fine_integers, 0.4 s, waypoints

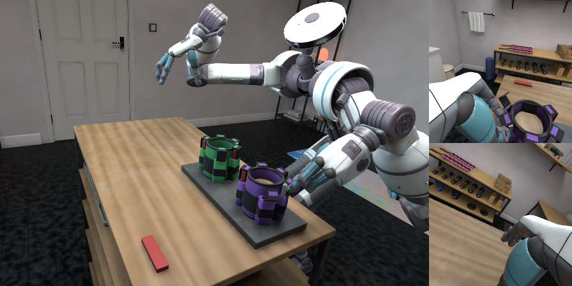R 732 19 259, 0 0 -100, 100 0 0, 119, tips 21 -13 152, 30 130 154, 6 130 155. L 572 586 135, 38 -43 -82, -75 -67 0, 9, tips 22 -37 153, 23 -80 155, 9 -54 81. Camera 980 1054 463, -34 -86 -39, -94 33 10
73189,1882,25915,-22214,-22209,-5,11900,2127,-1346,15195,2996,12956,15361,573,13025,15452,57156,58617,13523,25402,-11382,8016,941,2162,-3724,15330,2305,-8032,15499,886,-5379,8087

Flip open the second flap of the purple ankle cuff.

73193,1920,25907,-22220,-22211,3,11900,2126,-1344,15195,2996,12954,15362,572,13023,15453,56059,59867,12467,25402,-11376,8013,0,2244,-4646,15113,2414,-7142,15292,884,-5547,7826
